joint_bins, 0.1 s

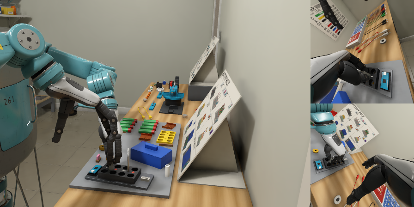R joints 102 76 -80 134 74 -72 46, 437 -265 196, 0 0 -100, 97 25 0, 96, tips 15 -12 123, 21 106 124, 4 106 125. L joints 79 7 -81 93 54 -63 28, 465 -124 66, 2 -2 -100, -53 85 -2, 4, tips 15 -36 124, 24 -56 125, 6 -55 125. Torso joints 282. Camera 611 -827 442, -3 96 -28, 100 4 2

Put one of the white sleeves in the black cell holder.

128 128 128 128 128 128 128 255 128 128 128 128 128 128 128 128 128 128 128 128 128 128 128 128 0 128 130 129 129 127 128 128 127 128 128
